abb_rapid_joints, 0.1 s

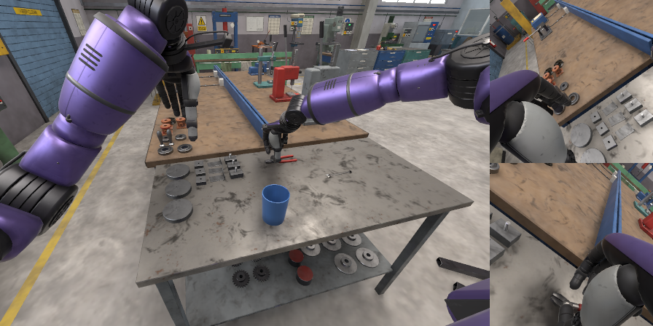R joints -62 145 45 82 82 -36 56, 978 -381 39, 1 0 -100, 100 2 1, 19, tips 29 49 196, 30 114 198, 11 76 130, -17 70 116, -37 69 104. L joints 83 -1 -42 87 29 -117 49, 826 -13 329, 0 0 -100, -100 0 0, 168, tips 26 19 216, 37 -182 218, 7 -183 219, -22 -184 213, -49 -181 180. Torso joints 406. Camera 145 -23 601, 80 -21 -56, -25 -97 0
T_ROB_R: MoveAbsJ [-61.9,145.5,45.0,82.0,81.6,-35.8,55.7], vmax, fine, tool0;
T_ROB_R: g_MoveTo 19.5;
T_ROB_R: Set_thumb [29.4,49.3,195.9];
T_ROB_R: Set_index [29.7,113.8,197.8];
T_ROB_R: Set_middle [11.1,76.1,130.3];
T_ROB_R: Set_ring [-17.4,70.4,115.6];
T_ROB_R: Set_little [-37.2,68.5,104.2];
T_ROB_L: MoveAbsJ [83.0,-1.1,-41.8,86.6,28.8,-117.1,48.6], vmax, fine, tool0;
T_ROB_L: g_MoveTo 168.0;
T_ROB_L: Set_thumb [26.3,18.5,216.2];
T_ROB_L: Set_index [36.9,-182.4,218.3];
T_ROB_L: Set_middle [7.0,-182.9,219.3];
T_ROB_L: Set_ring [-21.9,-184.0,212.7];
T_ROB_L: Set_little [-49.1,-180.7,180.0];
Set_torso [406.1];

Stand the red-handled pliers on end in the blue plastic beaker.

T_ROB_R: MoveAbsJ [-62.2,145.5,45.0,81.8,81.6,-35.6,55.6], vmax, fine, tool0;
T_ROB_R: g_MoveTo 19.0;
T_ROB_R: Set_thumb [29.4,49.4,195.8];
T_ROB_R: Set_index [29.4,113.1,197.6];
T_ROB_R: Set_middle [11.0,76.1,130.5];
T_ROB_R: Set_ring [-17.4,70.3,114.9];
T_ROB_R: Set_little [-36.5,68.3,104.0];
